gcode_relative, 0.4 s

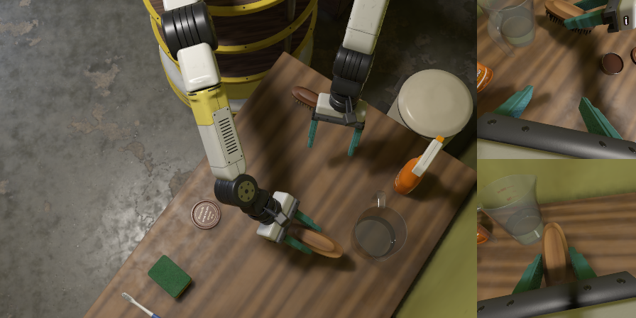R 894 58 78, 41 60 -68, 83 -57 0, 47. L 685 148 125, 39 -16 -91, -38 -93 0, 88. Camera 1091 -103 1531, -28 2 -96, 16 99 -3

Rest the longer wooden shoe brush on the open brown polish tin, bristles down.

T1 G91 G1 X-14.7 Y-13.1 Z1.0 A-0.1 B0.2 C-2.3 S37.1
T2 G91 G1 X0.0 Y0.1 Z0.0
